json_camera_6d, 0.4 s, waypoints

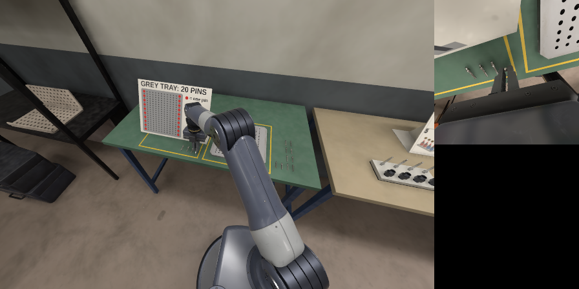R -113 22 810, -4 77 64, 97 18 -15, 7. Base. Camera 665, 0 -64 -77
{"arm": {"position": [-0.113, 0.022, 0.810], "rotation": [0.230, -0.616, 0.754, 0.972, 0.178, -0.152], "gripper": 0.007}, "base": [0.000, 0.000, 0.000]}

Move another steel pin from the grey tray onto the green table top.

{"arm": {"position": [-0.110, 0.023, 0.829], "rotation": [0.232, -0.617, 0.752, 0.972, 0.179, -0.152], "gripper": 0.005}, "base": [0.000, 0.000, 0.000]}
